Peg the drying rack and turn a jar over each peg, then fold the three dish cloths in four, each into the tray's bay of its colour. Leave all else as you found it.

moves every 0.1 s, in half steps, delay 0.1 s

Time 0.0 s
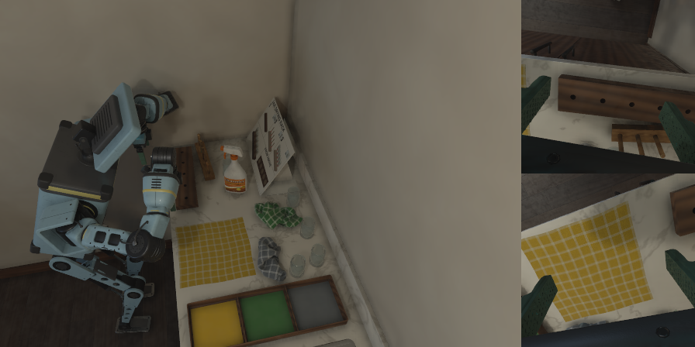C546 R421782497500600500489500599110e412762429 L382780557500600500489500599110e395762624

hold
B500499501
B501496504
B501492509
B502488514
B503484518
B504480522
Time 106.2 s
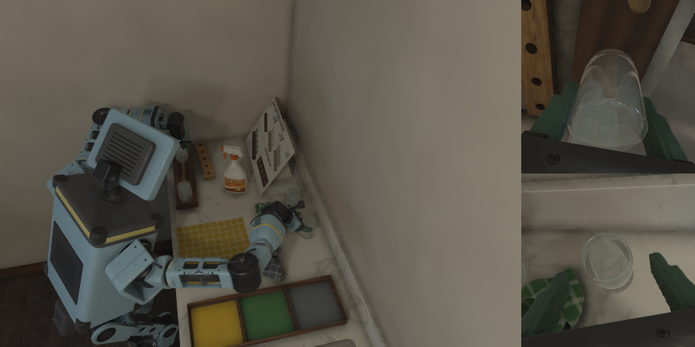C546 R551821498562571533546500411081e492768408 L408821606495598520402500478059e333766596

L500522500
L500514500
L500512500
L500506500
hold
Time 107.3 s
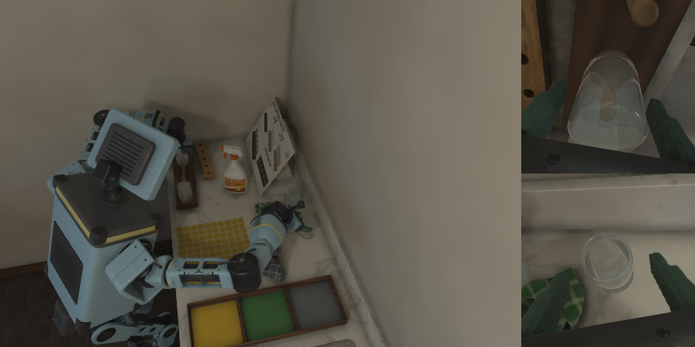C546 R551821498562571533546500411081e492768408 L408827606496598520402500478080e333769596

hold
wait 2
R511516505500500500503
R519532510500500500496
R523538512
R523534512500500500496
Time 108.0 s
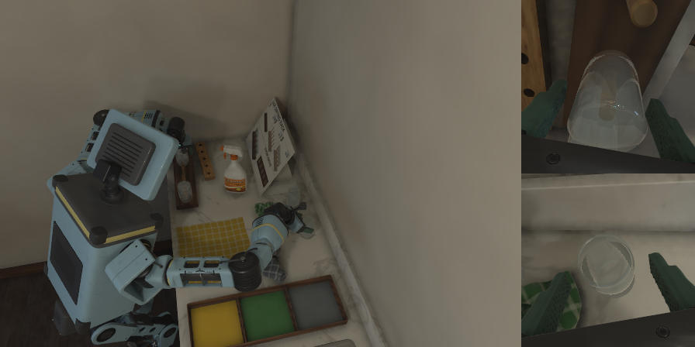C546 R553825499562571533546500411077e492769410 L408826606496598520402500478080e333769596

R523534512
R521534511
R518530508
R517520507
R509510504
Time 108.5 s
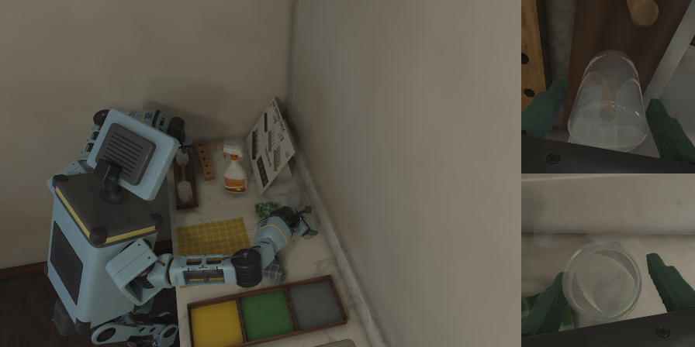C546 R559834502562571533546500411076e493774416 L408826606496598520402500478080e333769596

hold
hold
hold
R501502498500500500494
hold
R500500500500500500494
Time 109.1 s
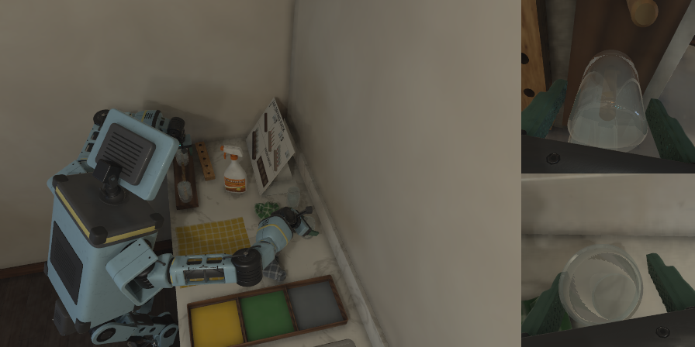C546 R560835502562571533546500411072e493775417 L408826606496598520402500478080e333769596

hold
R500500500500500500494
R500500500
R500500500500500500494
hold
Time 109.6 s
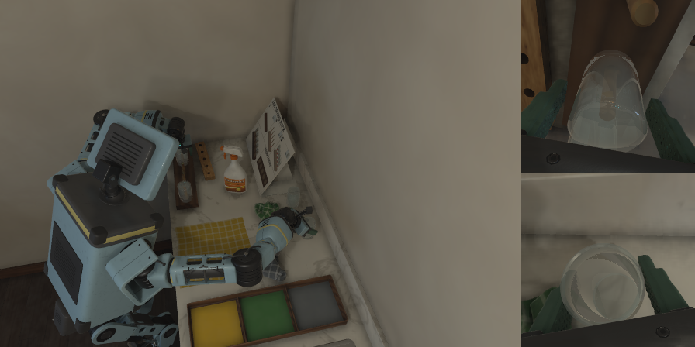C546 R560835502562571533546500411060e493775417 L408826606496598520402500478080e333769596

R500500500500500500494
hold
R500500500500500500494
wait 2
R499482497 L500476500
R497464497e498480490 L499452497
R493450495e497470488 L500442496e502472496
R488448493501502503500 L499446493e501472494
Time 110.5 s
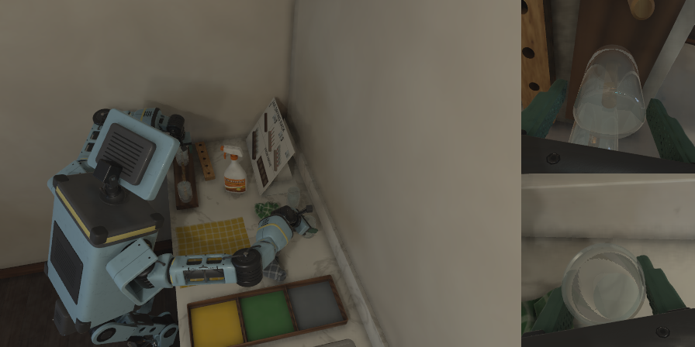C546 R560831502562571533547500411057e493773416 L408821606496598520402501478080e333767596

R479436489505502509500 L503442488496498500500
R464434482507502514500 L507446479489494500500
R453430482511504515500 L513456464481488498500
R447434486512506518500 L516474452475484498500
R440444494514506523500 L517484451473482497500
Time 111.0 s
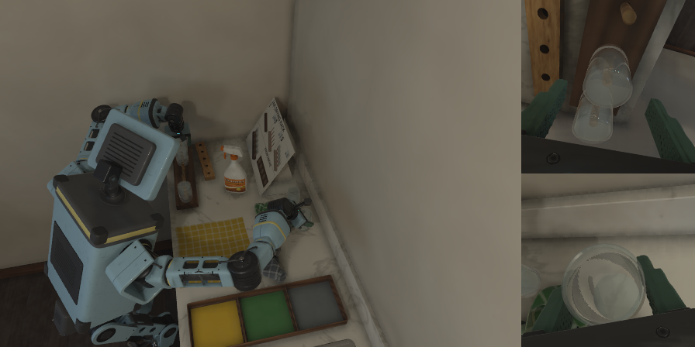C546 R552814498557574536544509411057e491766408 L409807601496599512404499473080e335761594

R433454500514508528500e491478476 L516490452471482496500
R428468506515508530500 L517490451471482496500
R426478514517508531500 L517490451471482496500
R429488518518508529500 L518490449471482496500
R431492518518508529500 L519490450470482498500
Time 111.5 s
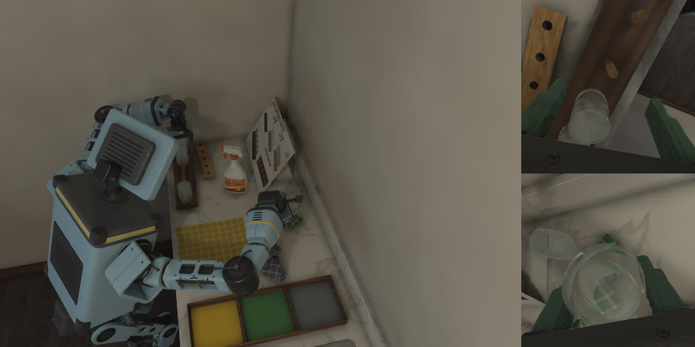C546 R534803499540581543533531411057e489762401 L414803587499599485409493458080e338762594

R429494518517508531500 L518490449470482498500e504504500
R429492520518508529500 L517488451471482496500
R429490520518508529500 L517486451472482495500
R429492520518508529500 L517488451471482496500
R430492520518508529500e498502490 L518488453471482496500
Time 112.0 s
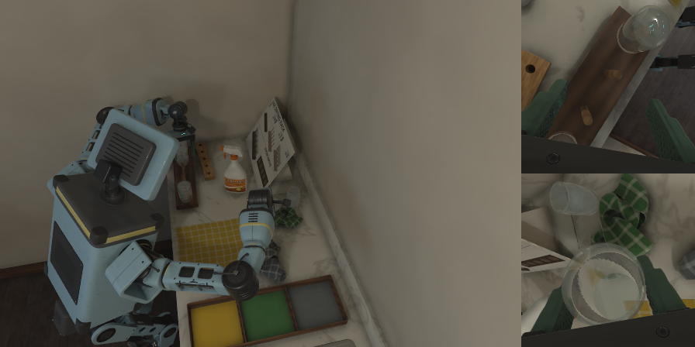C546 R515801504521581554514552416057e489764398 L419800573507591460417483447080e339764595

R430490520518508529500e498502490 L518486453471482496500
R429488520518506529500e498502490 L519486451471482496500
R427488519518506529500 L519486450471482496500
R429488518518508529500 L519484451471482496500
R431490518517508531500 L518486453471482496500
